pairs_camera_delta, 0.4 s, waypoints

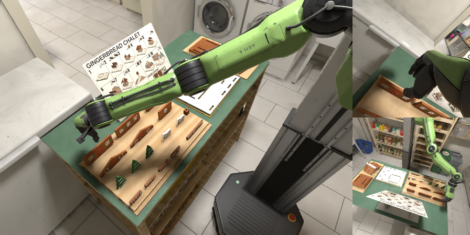R -315 68 819, -2 61 79, -80 -48 35, 39, tips 15 20 124, 21 74 125, 4 74 126, -12 75 122. Base. Camera 836, -1 -62 -78

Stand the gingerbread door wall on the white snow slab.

position x=+2 y=+52 z=+66 rotation rx=-1.1 ry=+1.8 rz=-0.1 grip=+1 thumb thumb_x=+0 thumb_y=+0 thumb_z=+0 index index_x=+0 index_y=+0 index_z=+0 middle middle_x=+0 middle_y=+0 middle_z=-1 ring ring_x=+0 ring_y=+0 ring_z=+0 | base forward=+0 left=+0 turn_left=+0.0
